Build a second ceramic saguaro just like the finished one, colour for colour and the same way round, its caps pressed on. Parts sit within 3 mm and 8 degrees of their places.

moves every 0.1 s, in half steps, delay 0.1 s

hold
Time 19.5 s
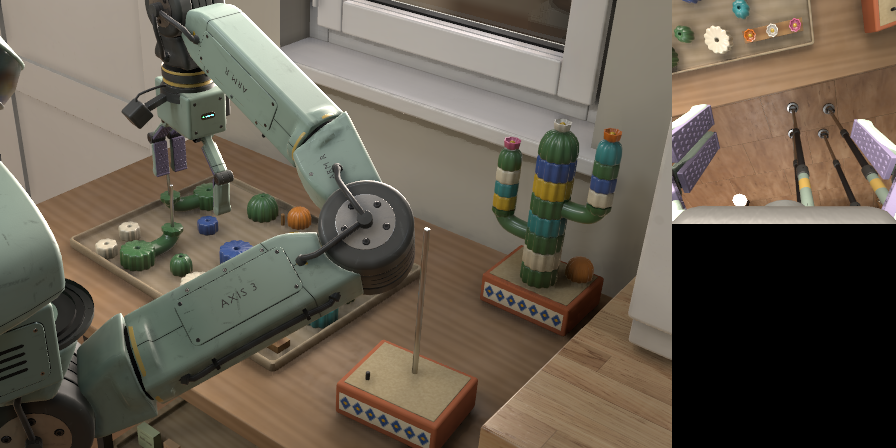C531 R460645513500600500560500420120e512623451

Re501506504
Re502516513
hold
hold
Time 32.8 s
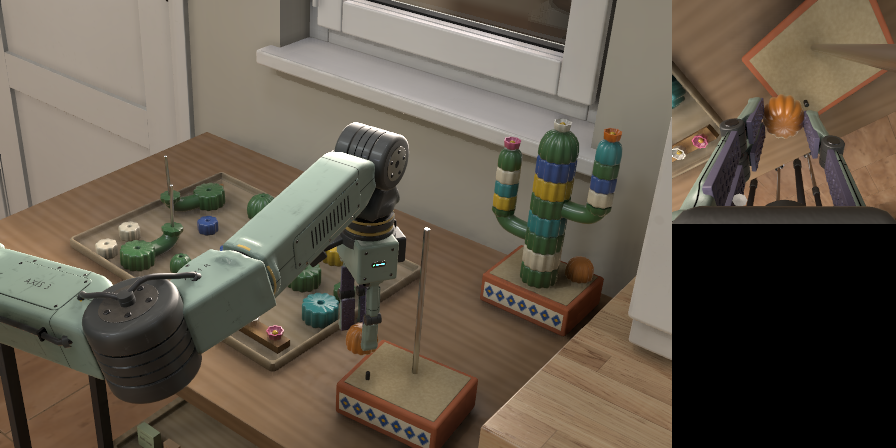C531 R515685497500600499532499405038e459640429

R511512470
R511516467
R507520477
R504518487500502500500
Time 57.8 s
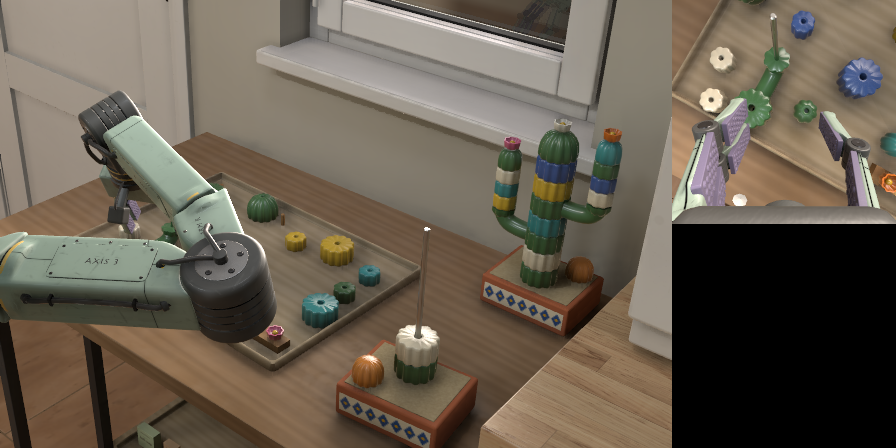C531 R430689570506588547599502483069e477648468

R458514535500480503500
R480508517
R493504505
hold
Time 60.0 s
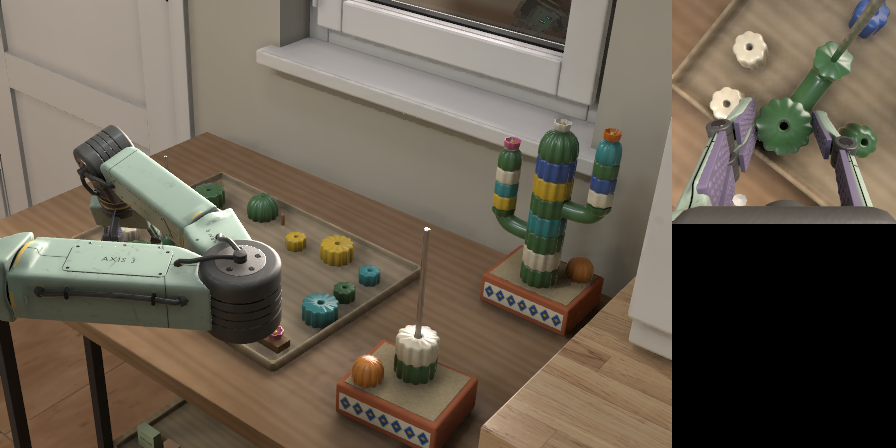C531 R425704575501588547600503492054e478656474

R518460486
R537442474500510500500
R555434460500522500500
R567430450500528500500
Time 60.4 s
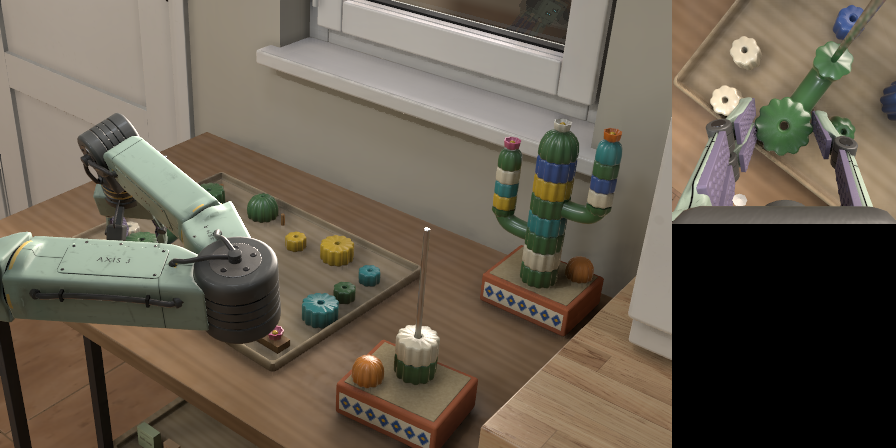C531 R431695571504588547599503487054e476650465

R574432445501530499500e476474425
R576438445500532497500e476480428
R578440444500532497500
R579442439501532499500
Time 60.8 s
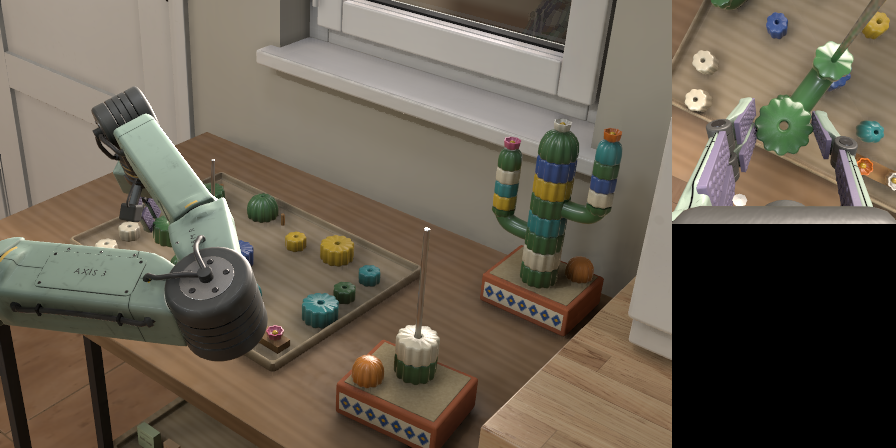C531 R446681560515588545594502466054e471645449

R579444439501532499500
R579446442500532497500
R582444442500532497500
R578448441499530499500
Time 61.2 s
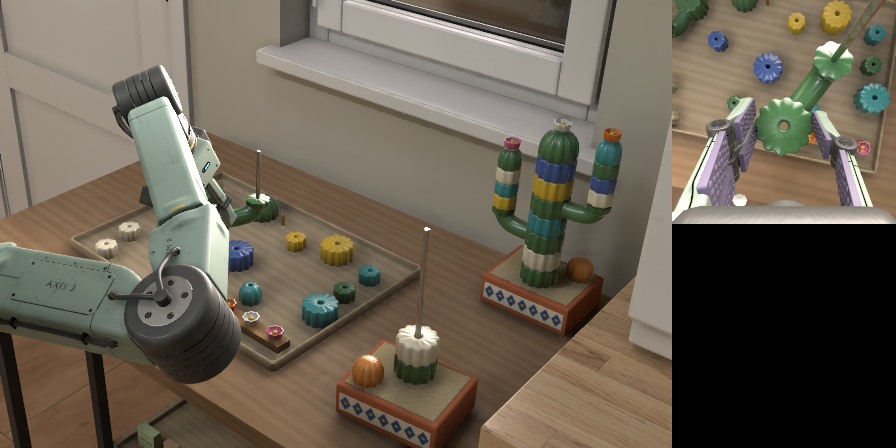C531 R463669547525588541583502445054e464642436

R580448441500532497500
R580448441500532497500
R582448439500532497500
R579450439501532499500
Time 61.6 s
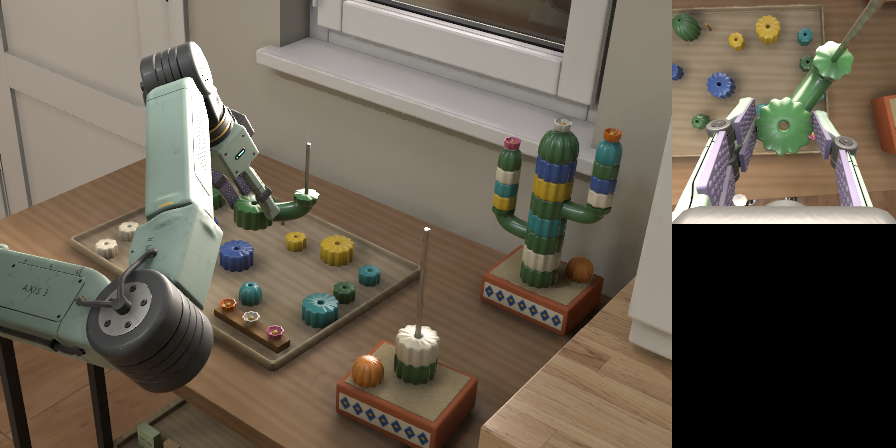C531 R480658534534588534569501427054e458637429

R580448438500532497500
R579448439500530497500
R579448442500532497500
R579448439500532497500
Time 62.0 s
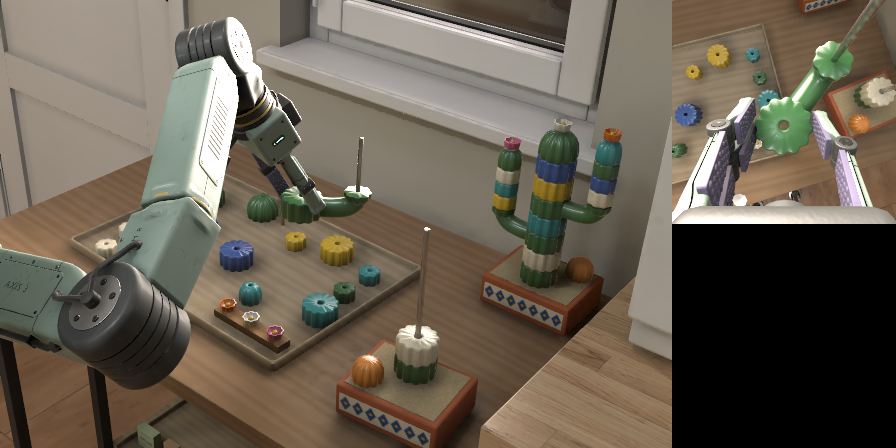C531 R498647521542587525550501413054e454632426

R578450441500530497500
R579448439498532496500
R578450441497532497500
R578450441499530499500
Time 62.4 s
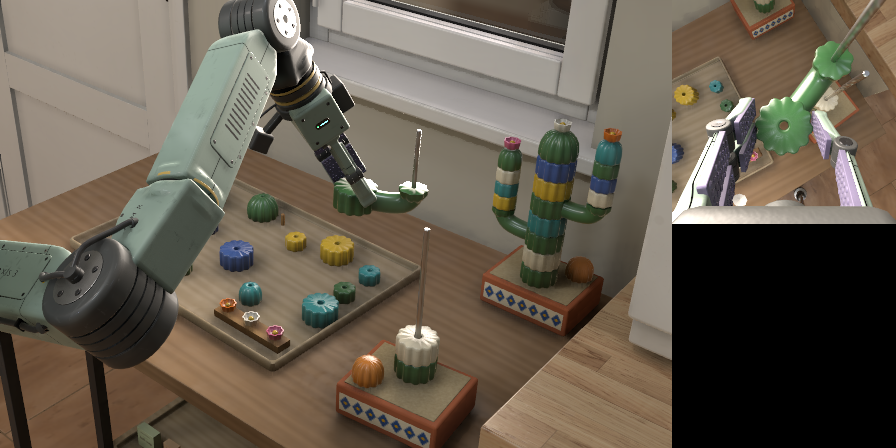C531 R515636508547587514528500404054e452625427

R576450442500530497500
R564458453498524496500
R548470465498518496500
R526484480500512497500
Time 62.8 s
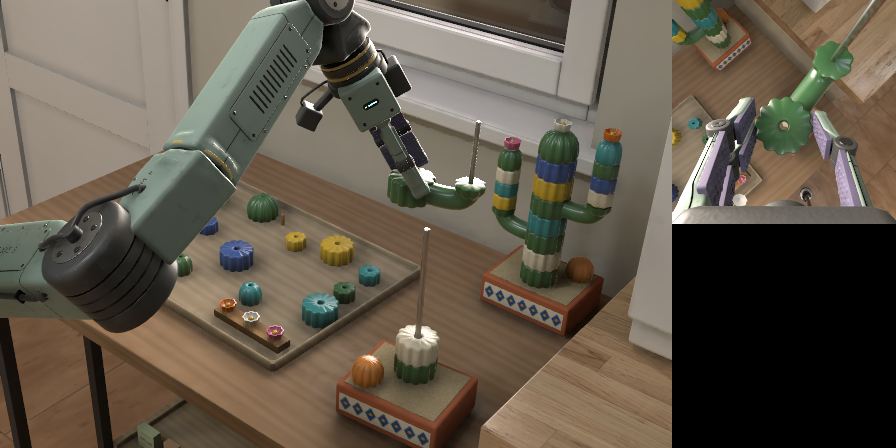C531 R530627496550587504509500400054e453618431

R507494495
R501498501499500499500
hold
hold
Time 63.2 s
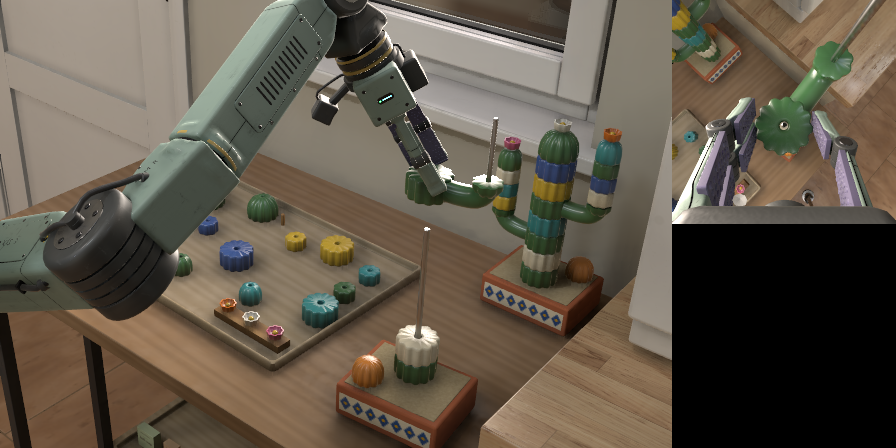C531 R532625495550586502506499400054e453618432

R500522500
R500544500
R501550499
R500538500
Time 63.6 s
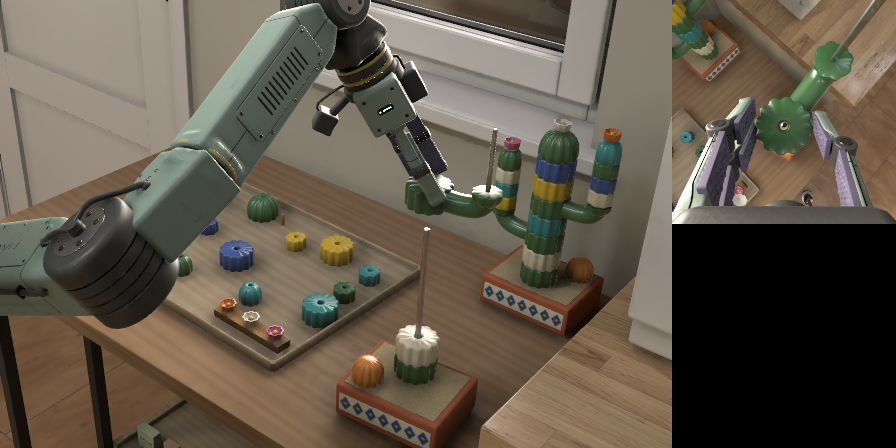C531 R532630495550586502506499400054e453620430

R499528499
R499518499
R500512500
R500510500
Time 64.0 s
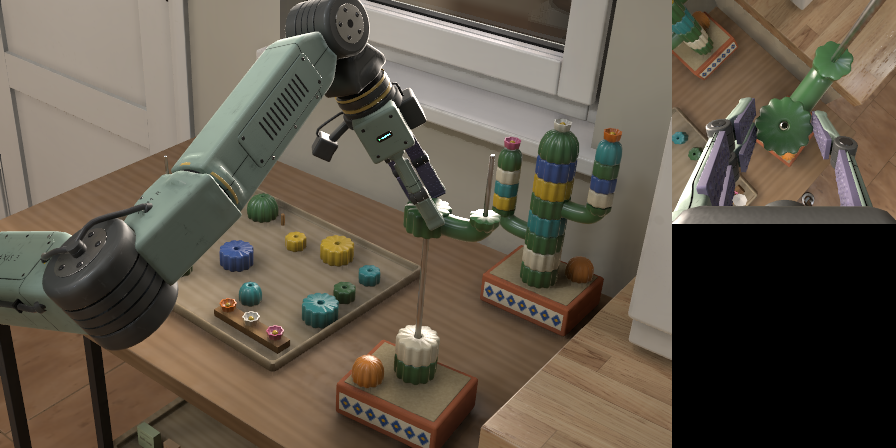C531 R532637494550586502506499400054e453624428

R500506500
R500502500
hold
hold
R499520501
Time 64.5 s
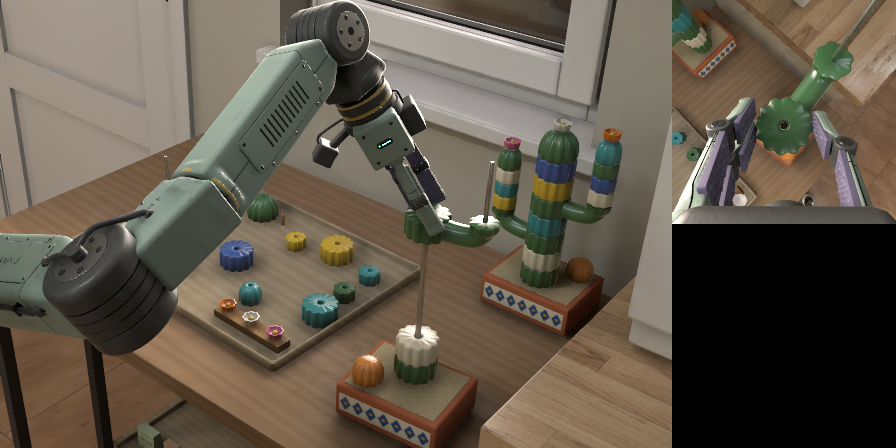C531 R532639495550586502506499400054e453625428

R500542500
R500568500e503542484
R500584500
R500600500
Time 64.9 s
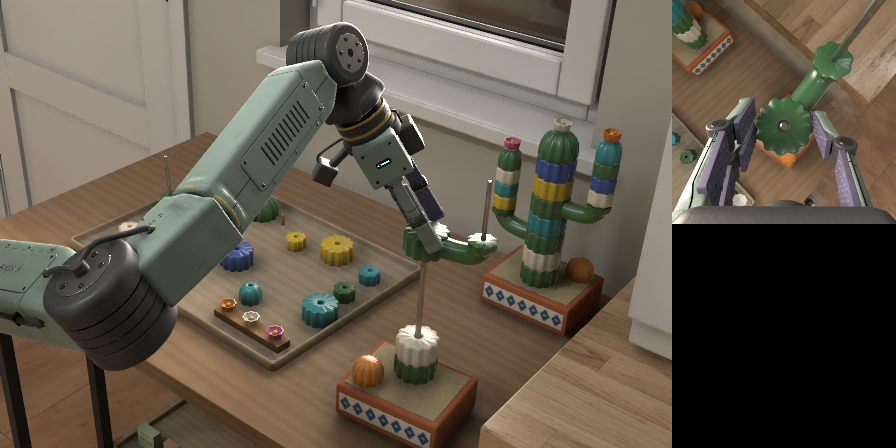C531 R532649495550586502506499400054e453632424

R499602499
R499592501
R499580501
R500554500
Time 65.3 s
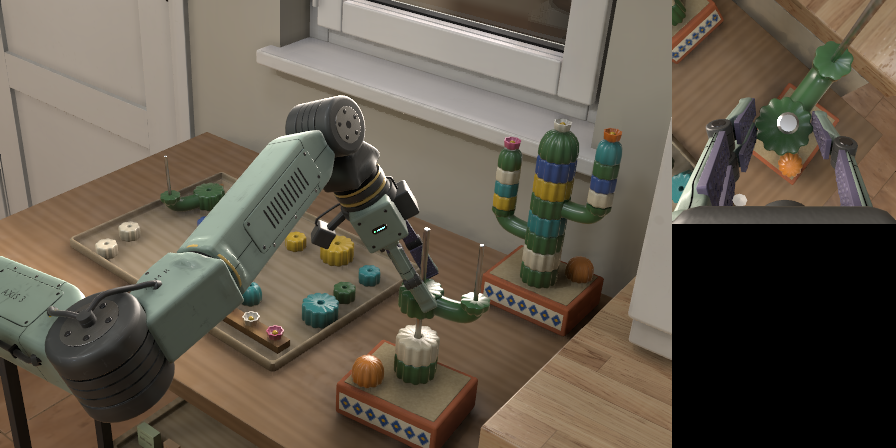C531 R532668495551586502506499400054e452641421

R500538500500498500515
R500518500
R497506500500500500500
hold
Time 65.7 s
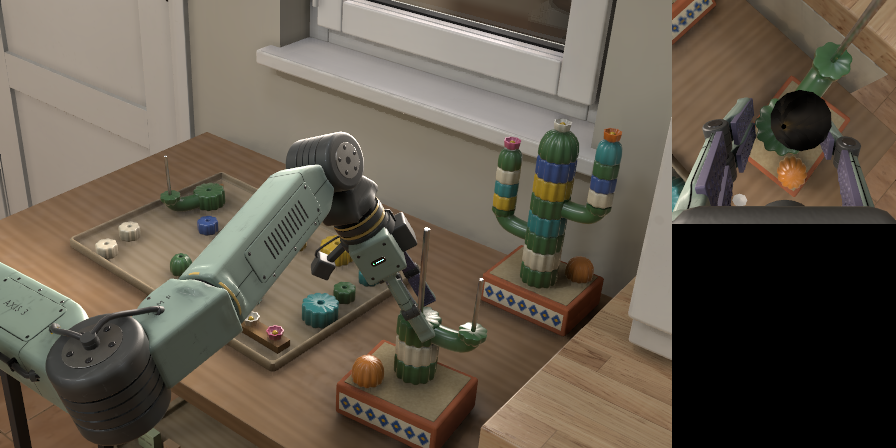C531 R532677495551586503507499400065e452645420

hold
hold
hold
R489484503
R475472510
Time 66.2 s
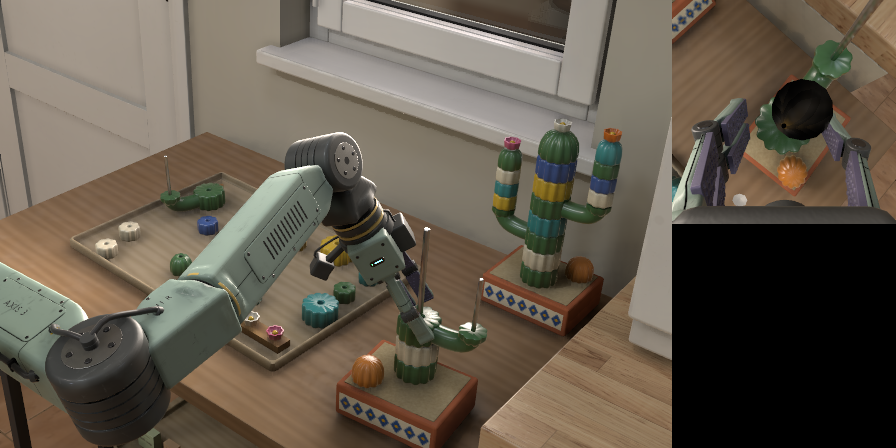C531 R532677495551586503506499400069e452644420

R460474526e503488506
R451486545
R445502567
R445518579
